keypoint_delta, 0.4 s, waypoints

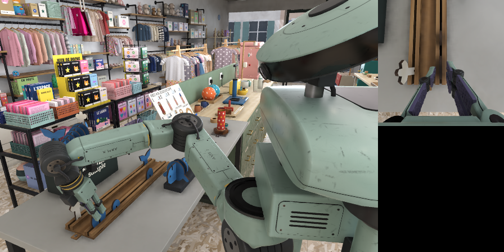R -301 509 665, 16 92 36, 92 0 -39, 24. Base. Camera 586, 0 33 94, 100 1 0

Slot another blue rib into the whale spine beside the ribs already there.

R500500500522500491478500510
